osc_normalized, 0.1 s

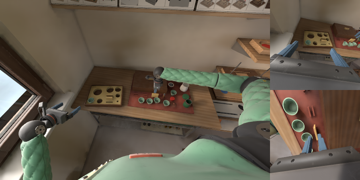R 650 -320 119, 0 0 -100, 94 -35 0, 20. L 531 294 287, 78 -37 -50, -43 -90 0, 110. Base. Head -13 52. Camera 131 -20 866, 60 -14 -79, -22 -97 0

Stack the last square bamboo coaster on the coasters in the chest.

[0.000, -0.009, -0.033, 0.005, 0.001, -0.001, 0.64, 0.000, 0.000, 0.000, 0.000, 0.000, 0.000, -1.00, 0.000, 0.000, 0.000, 0.000, 0.000]
